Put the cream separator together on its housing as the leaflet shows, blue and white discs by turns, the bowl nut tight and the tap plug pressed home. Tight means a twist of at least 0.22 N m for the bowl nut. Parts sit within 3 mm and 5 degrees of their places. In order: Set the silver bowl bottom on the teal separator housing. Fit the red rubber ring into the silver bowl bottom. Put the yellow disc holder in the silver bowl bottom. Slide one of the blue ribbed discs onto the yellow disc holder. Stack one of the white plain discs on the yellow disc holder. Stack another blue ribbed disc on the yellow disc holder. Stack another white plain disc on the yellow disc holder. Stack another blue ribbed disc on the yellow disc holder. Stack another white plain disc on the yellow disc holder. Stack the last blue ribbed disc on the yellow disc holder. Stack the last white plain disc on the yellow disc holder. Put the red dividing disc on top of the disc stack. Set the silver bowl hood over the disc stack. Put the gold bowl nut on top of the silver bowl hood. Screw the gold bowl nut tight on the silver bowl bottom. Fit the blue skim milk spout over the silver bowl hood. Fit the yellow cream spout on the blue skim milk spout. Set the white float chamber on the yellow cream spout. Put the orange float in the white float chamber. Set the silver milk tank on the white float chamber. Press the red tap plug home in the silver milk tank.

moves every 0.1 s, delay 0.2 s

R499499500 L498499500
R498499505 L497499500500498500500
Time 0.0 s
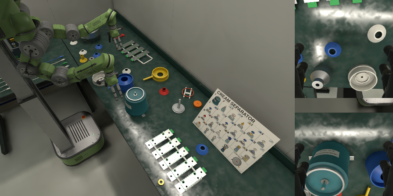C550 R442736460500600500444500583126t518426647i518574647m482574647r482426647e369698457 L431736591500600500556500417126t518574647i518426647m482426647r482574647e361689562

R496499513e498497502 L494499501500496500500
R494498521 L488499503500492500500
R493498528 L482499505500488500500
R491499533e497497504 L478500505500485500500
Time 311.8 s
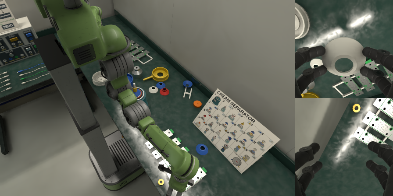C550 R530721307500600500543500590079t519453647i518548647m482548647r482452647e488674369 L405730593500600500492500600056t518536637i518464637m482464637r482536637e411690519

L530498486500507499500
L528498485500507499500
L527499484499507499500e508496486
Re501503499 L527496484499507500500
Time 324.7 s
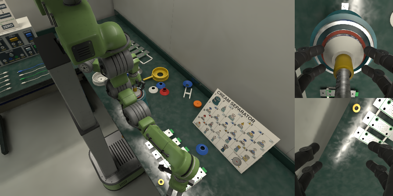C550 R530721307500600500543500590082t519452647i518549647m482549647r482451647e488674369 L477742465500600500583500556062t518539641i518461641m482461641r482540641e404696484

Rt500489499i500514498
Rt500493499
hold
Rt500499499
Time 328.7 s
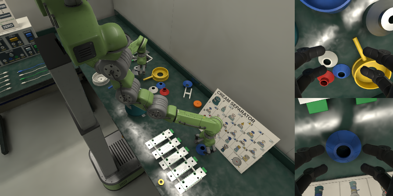C550 R583777379499600500459499591057t519463637i518536636m482536636r482464636e511691391 L488750524499600500510500599057t518536637i518463637m482463637r482537637e422701486

hold
L499499500
R498499500 L499498500
hold
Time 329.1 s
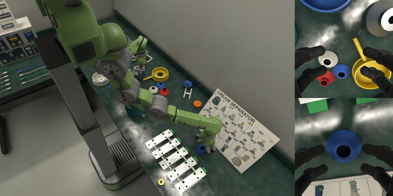C550 R583777379500600500459500591057t519463637i518536636m482536636r482464636e511691391 L488750524499600500510500599057t518536637i518463637m482463637r482537637e422701486

hold
hold
R499504500e501506500 Le500505500
R499510500
R498513499
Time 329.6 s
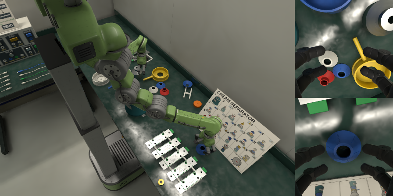C550 R583777378500600500459500591057t519463637i518536636m482536636r482464636e510692391 L488750524499600500510500599057t518536637i518463637m482463637r482537637e422701486

R499510499
R499509499
R499506500
R499505500
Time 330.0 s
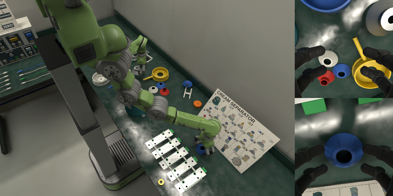C550 R583782378500600500459499591057t519463637i518536636m482536636r482464636e511693391 L488750524499600500510500599057t518536637i518463637m482463637r482537637e422702486

R499505500
R499506500
R498505501
R499502501
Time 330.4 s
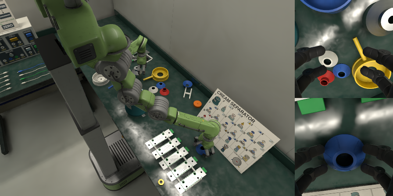C550 R583785378500600500459500591057t519463637i518536636m482536636r482464636e512693391 L488750524499600500510500599057t518536637i518463637m482463637r482537637e422702486

Rm500500501
hold
hold
Rt500501500i500498500m500499500r500502500
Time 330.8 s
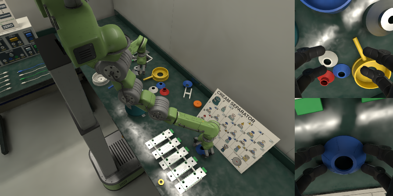C550 R583786378500600500459500591057t519464637i518537636m482536637r482463636e513694391 L488750524499600500510500599057t518536637i518463637m482463637r482537637e422702486

Rt500504499i500494499m500494499r500506499
Rt500506498i500491498m500492498r500508498
Ri500490498m500491498r500510498
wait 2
R499497500
R499495500
R499493499
R499493499
R499493500
R498494500
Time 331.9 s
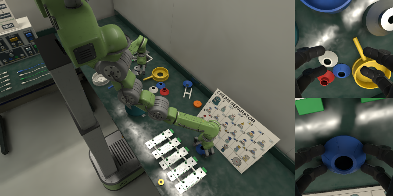C550 R583785378500600500459500591057t519464636i518537636m482536637r482463636e512694391 L488750524499600500510500599057t518536637i518463637m482463637r482537637e422702486

hold
R499497500
hold
hold
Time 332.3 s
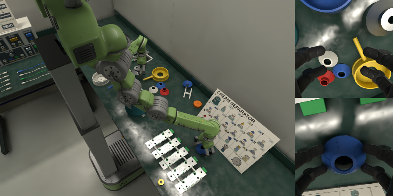C550 R583783378500600500459500591057t519464636i518537636m482536637r482463636e511694391 L488750524499600500510500599057t518536637i518463637m482463637r482537637e422702486

R495494505500499500500
R491488511500498500500
R487485515500497500500 L498499500
R486483516500497500500
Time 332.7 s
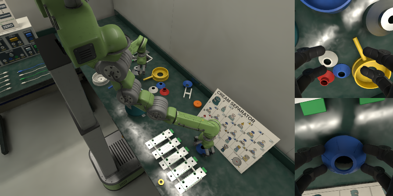C550 R583782379500600500459500591057t519464636i518537636m482536637r482463636e511694391 L488750524499600500510500599057t518536637i518463637m482463637r482537637e422702486

R486483517500497500500
R487483517500497500500
R487484517501497501500
R488485517501497501500
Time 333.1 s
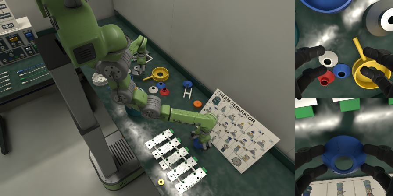C550 R578776385500600500455500589057t519464636i518537636m482536637r482463636e502696395 L488750524499600500510500599057t518536637i518463637m482463637r482537637e422702486

R488484519500496501500
R486483520500495500500
R485482522500495500500
R484482523500495501500
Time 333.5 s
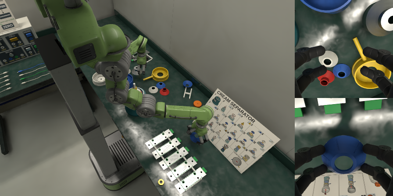C550 R573769392500600500451500587057t519464636i518537636m482536637r482463636e496696397 L488750524499600500510500599057t518536637i518463637m482463637r482537637e422702486

R484482524501494501500
R484482524501494501500
R484482524500494500500
R485482524500494500500
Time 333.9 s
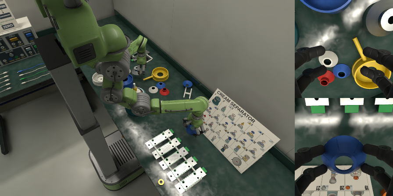C550 R567762402500600500444500583057t519464636i518537636m482536637r482463636e489696399 L488750524499600500510500599057t518536637i518463637m482463637r482537637e422702486

R485482524500494501500
R485481523501494501500
R485482523501494500500
R485482523501494500500
